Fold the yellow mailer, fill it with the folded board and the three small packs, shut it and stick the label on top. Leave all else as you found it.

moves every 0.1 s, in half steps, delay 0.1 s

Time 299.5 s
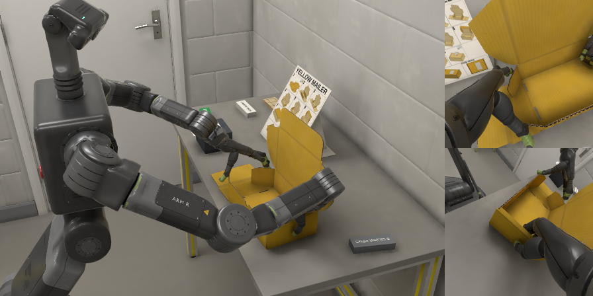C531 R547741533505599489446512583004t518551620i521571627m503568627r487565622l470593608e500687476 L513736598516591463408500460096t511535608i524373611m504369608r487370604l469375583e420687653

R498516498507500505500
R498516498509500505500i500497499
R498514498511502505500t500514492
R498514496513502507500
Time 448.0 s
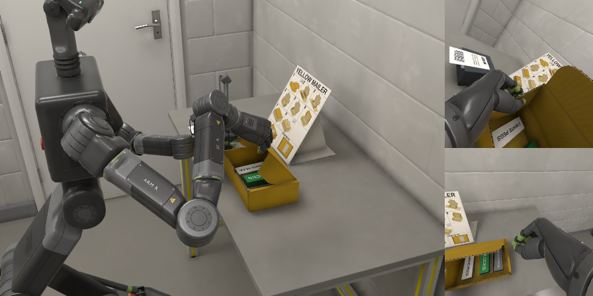C531 R521680565511585551598499481000t514544623i522550625m504549625r488551622l473553609e481686480 L509716633597522510510500401000t516462624i522449625m505449624r488449620l473451610e404724647

R500478544474478502500
R497482555474476500500
R494484565474476500500
R489486573474478500500e537448569
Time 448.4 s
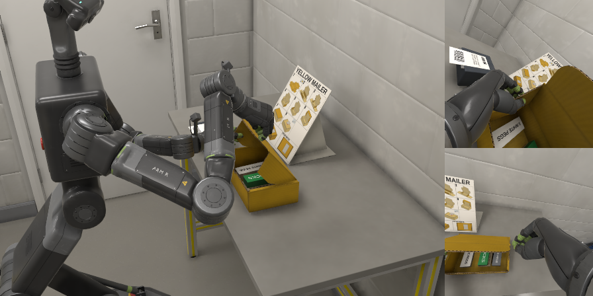C531 R521676573502593536600499497000t515545623i522551626m504549625r488551622l473553609e489679491 L509716633597522510510500401000t516462624i522449625m505449624r488449620l473451610e404724647

R487488578474478498500e536430563
R487490580474478498500e532422561
R485496580476478498500
R486498582478480498500
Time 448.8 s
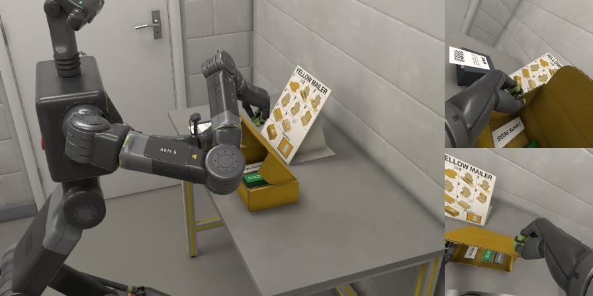C531 R519675588498598518599500512000t515545623i522551626m504549625r488551622l473553609e496666504 L509716633597522510510500401000t516462624i522449625m505449624r488449620l473451610e404725647

R484508586480482496500
R484514586482482496500e502476584
R484520568485484495500
R488524545490488497500e497484536
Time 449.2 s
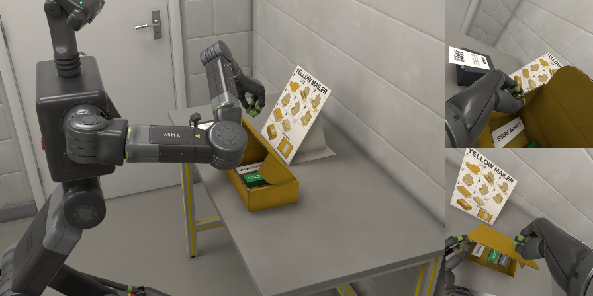C531 R516677604499600504597500525000t515545623i522551626m504549625r488551622l473553609e498660521 L509716633597522510510500401000t516462624i522449625m505449624r488449620l473451610e404725647

R492524521494494499500e499486512 Lt500484494i498510496r500502499
R495520507
R496514498
L500500500
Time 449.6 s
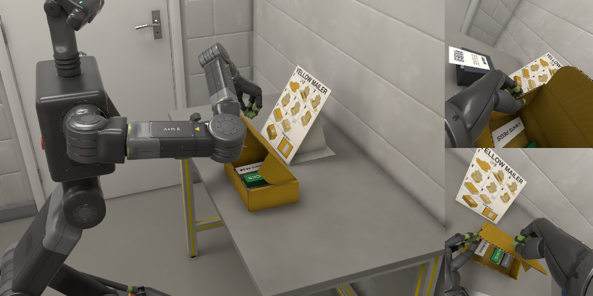C531 R514682608499600499596501529000t515545623i522551626m504549625r488551622l473553609e498658526 L509716633597522510510500401000t516462624i521449625m505449624r488449620l473451610e404724647

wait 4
R498498498
hold
hold
hold
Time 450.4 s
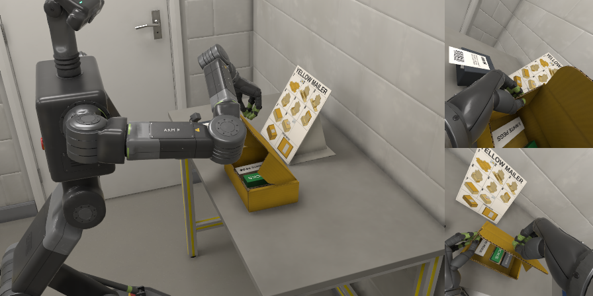C531 R514682608500600500596501529000t515545623i522551626m504549625r488551622l473553609e498658526 L509716633597522510510500401000t515462624i521449625m505449624r488449620l473451610e404725647

R498498500
R494500499e502494496
R490502497500498498500
R488504497
R485508495
R484512496
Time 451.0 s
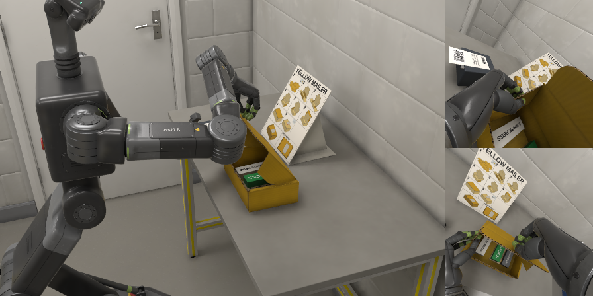C531 R512683608500600500596500530000t515545623i522551626m504549625r488551622l473553609e498658525 L509716633597522510510500401000t515462624i521449625m505449624r488449620l473451610e404725647

R484514496500500498500
R484518496502500496500
R485522493501500492500
R487524493503500490500
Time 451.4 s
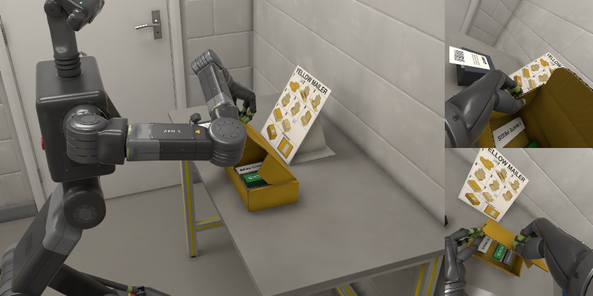C531 R510685607502600500595498530000t515545623i522551626m504549625r488551622l473553609e498660524 L509717633597522510510500401000t515462624i521449625m505449624r488449620l473451610e404725647

R487524495503500490500
R485524495503500490500
R486524497503500488500
R490522497503500490500
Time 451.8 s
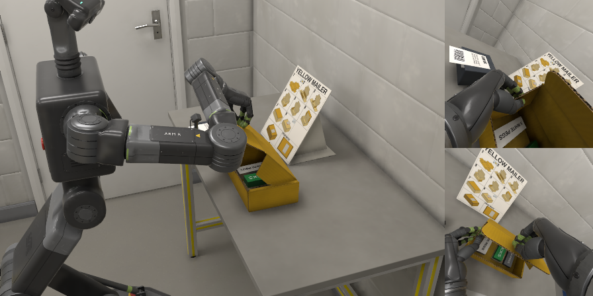C531 R508689606509600503595490529000t515546622i522552626m504550625r488551622l473553609e498663523 L509717633597522510510500401000t514462624i521449625m505449624r488449620l473451610e404725647

R494518497501500492500
R496514496
R496512498500500498500 Lt504483494i499508496
hold
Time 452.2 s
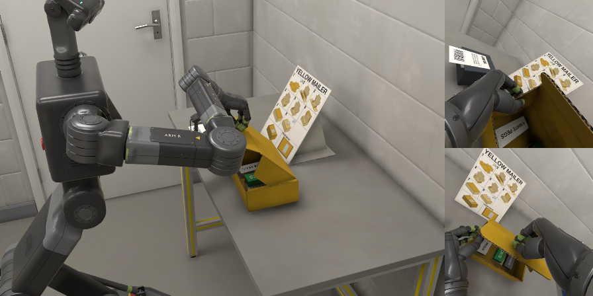C531 R507691606515599505594484529000t515547622i522552626m504550625r488551622l473553609e497664522 L509717633597522510510500401000t513463624i521450625m505449624r488449620l473451610e404725647

R498508498
hold
hold
R498502498t502510495i498490496m500498498r500502500l499501500 Lt505483494
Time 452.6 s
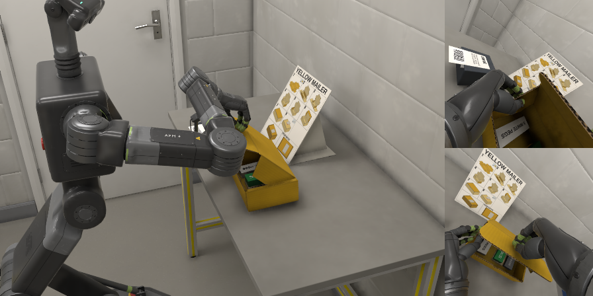C531 R507692606516599505594483529000t515547622i522552626m504550625r488551622l473553609e497665522 L509717633597522510510500401000t513463624i521450625m505449624r488449620l473451610e404725647

R500496498500498500500t501497500i499501499m500506500r499508500l499507500
R500486498500496498500t500482502i500512500m500518502r500512500l498513500
R500478498500494496500t500478503i500516500m500514501r500516500l500516500
R500472498501494494500t500476503i499513500m500512500
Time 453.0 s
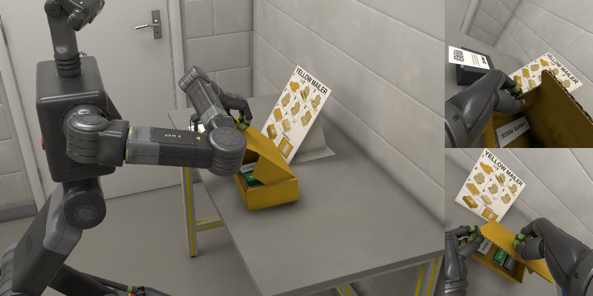C531 R507691606516599505594483530000t515545622i522556626m504557625r487558622l472560609e497664521 L509716633597522510510500401000t513463624i521450625m505449624r488449620l473451610e404725647

R498468498501492492500t500480501 Lt506482494
R493468495503490492500t500484501
R489472493503490492500e502482482
R485476487503490492500
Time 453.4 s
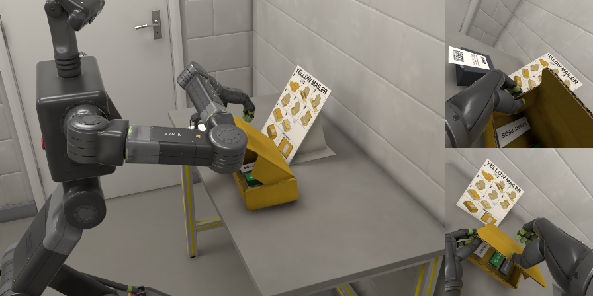C531 R507685606521598507591478535032t515522624i521569626m504569625r488570622l472571609e498661520 L509716634597522510510500401000t514462624i521449625m505449624r488449620l473451610e404725647

R481478486503490492500t500496500
R483486486503492494500t500502500
R487488491502494496500t500507500
Rt500508500
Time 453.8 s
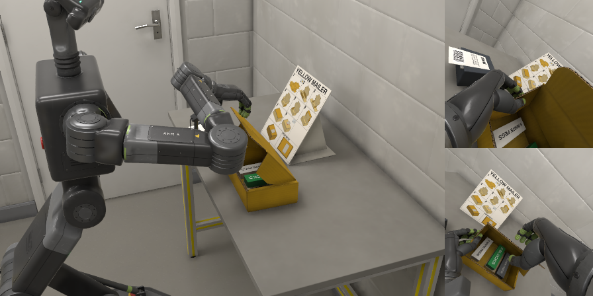C531 R504681603525596511587472540038t515516624i521569626m504569625r488570622l472571609e498659516 L509716634597522510510500401000t515462624i521449625m505449624r488450620l473451610e404724647

R496496498
hold
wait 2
R500500500
R500504502
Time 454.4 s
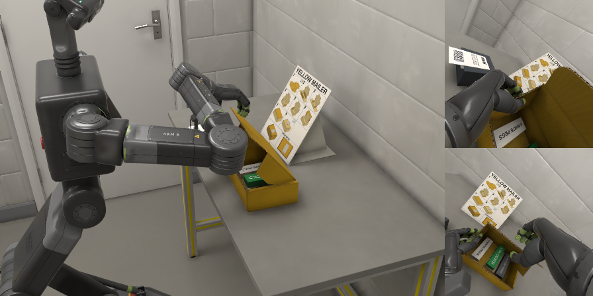C531 R504680603526596511587472541030t515524624i521569626m504569625r488570622l472571609e498659515 L509716633597522510510500401000t515462624i521449625m505449624r488450620l473451610e404724647

R500508504502502500500
R501512506
R501514506502502498500
R501516506500502498500
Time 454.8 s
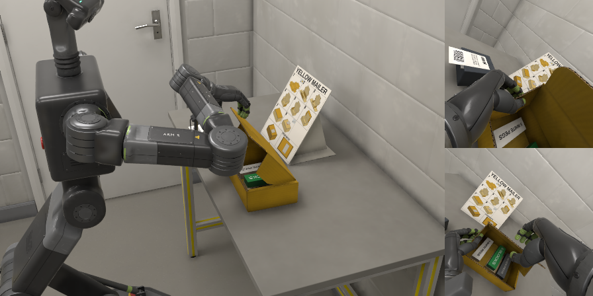C531 R504682604526596512587471540030t515524624i521569626m504569625r488570622l472571609e498660516 L509716633597522510510500401000t515462624i521449625m505449624r488450620l473451610e404724647

R496516502
R492516501500502500500 Lt503483493
R487516495
R485516493
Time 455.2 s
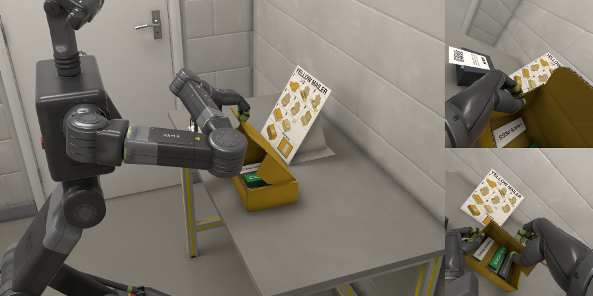C531 R504686605527596512587471539030t515524624i521569626m504569625r488570622l472571609e498662517 L509716633597522510510500401000t515462624i521449625m505449624r488450620l473451610e404724647

R485516493
R483516494502500498500
R485520495i500498499
R485522495
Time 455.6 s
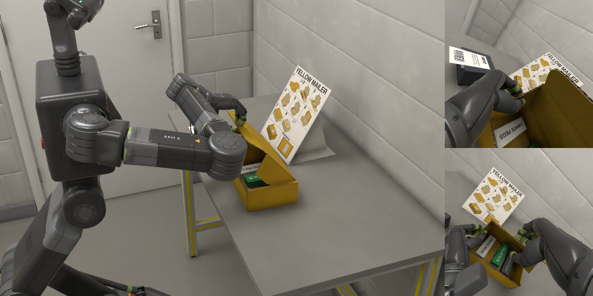C531 R501689604528595512587470539031t515524624i521571626m504570625r488570622l472571609e497665516 L509717633597522510510500401000t515462624i521449625m505449624r488449620l473451610e404724647

R487522495500500498500
R487522495502498496500e500508496
R490524497m500498500 Li500507497
R494520497500498498500
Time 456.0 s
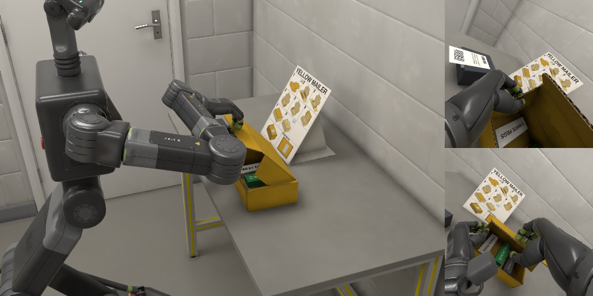C531 R499692603530594514586467539031t515524624i521569625m504570625r488570622l472571609e497667516 L509717633597522510510500401000t514462624i521449625m505449624r488449620l473451610e404724647

R494516499m501498500
R496512498i500499500
hold
Rm500498500
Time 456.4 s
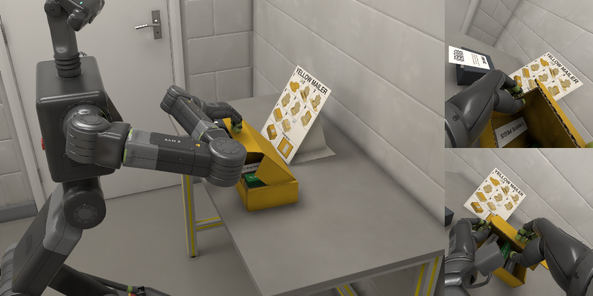C531 R498695603531594514585465539030t515524624i521569625m504570625r488570622l472571609e497668515 L509717633597522510510500401000t514462624i521449625m505449624r488449620l473451610e404725647

Ri500499501
R498504500
Lt506482493r501503499
Rm500498500
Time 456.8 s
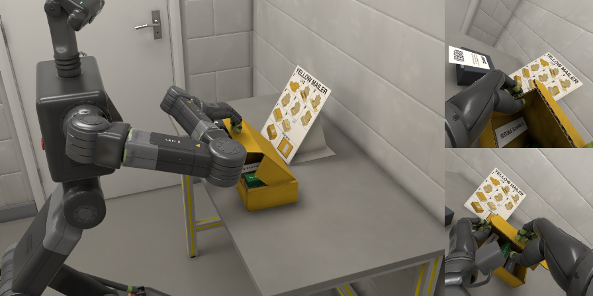C531 R498695603531594514585465539030t515524624i521569626m504570625r488570622l472571609e497668515 L509717633597522510510500401000t514462624i521449625m505449624r488449620l473451610e404725647

hold
Ri500500499
Ri500501500
hold
Ri500501500
R498504500500498500500
R496506500
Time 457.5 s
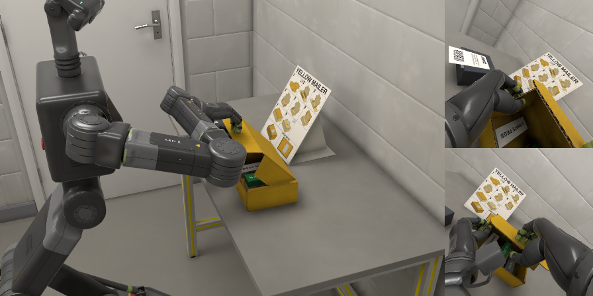C531 R498695603531594514585466539030t515524624i521569626m504569625r488570622l472571609e497668515 L509717633597522510510500401000t515462624i521449625m505449624r488449620l473451610e404725647

R496508498502500498500 L500496500500500496500
R494512499502500496500 L500496500501500494500
R494516499501500494500m499499501 L498498500501500492500
R494518499503500494500 L496498500503500490500
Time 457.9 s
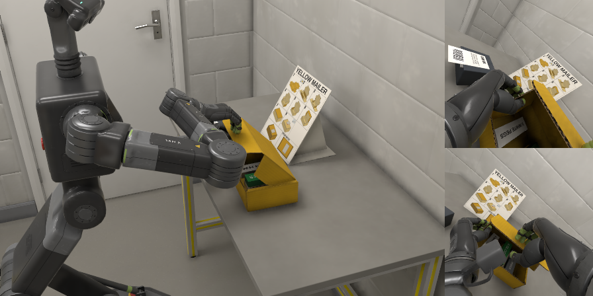C531 R498696603533593516584463539030t515524624i521569625m504569625r488570622l472571609e497669515 L509717633597520510510500401000t515462624i521449625m505449624r488449620l473451610e404725647

R496520498503498492500m500499500 L496498500503500488500
R498520498503498492500 L498498500503500488500
R500520498503498492500 L500498500503500488500
R502518498505498491500 L500498500503500488500
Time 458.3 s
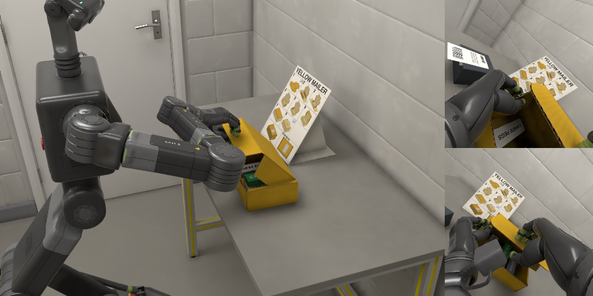C531 R498699603539590518582457539030t515524624i521569625m504569625r488570622l472571609e496671514 L509717633599513510510502401000t515463624i521449625m505449624r489450620l473451610e403725647

R502520498505498491500 L498498498501500488500
R502520498505498491500 L498498498501500488500
R502520498503500492500 L498500500503500488500
R502520500503500490500e496508496 L498498500503500488500
